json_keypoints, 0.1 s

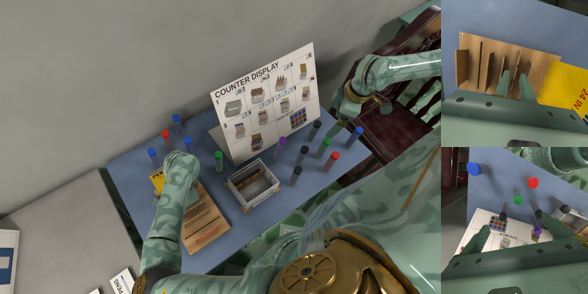R 329 -243 204, 11 8 -99, -56 83 0, 110. L 412 274 80, 0 14 -99, 100 -1 0, 22. Base. Camera 103 323 893, 43 -27 -86, -56 -83 -2
{"right": {"points": [315.4, -252.6, 323.1, 365.7, -296.7, 204.1, 292.4, -189.3, 204.4]}, "left": {"points": [412.4, 257.3, 198.4, 432.9, 273.9, 79.5, 391.1, 274.1, 79.7]}, "base": [0.0, 0.0, 0.000]}

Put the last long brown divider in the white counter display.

{"right": {"points": [315.5, -252.5, 323.0, 365.7, -296.5, 204.0, 292.4, -189.2, 204.3]}, "left": {"points": [412.5, 257.3, 182.8, 433.6, 274.5, 64.0, 391.8, 274.8, 64.0]}, "base": [0.1, -0.1, 0.000]}
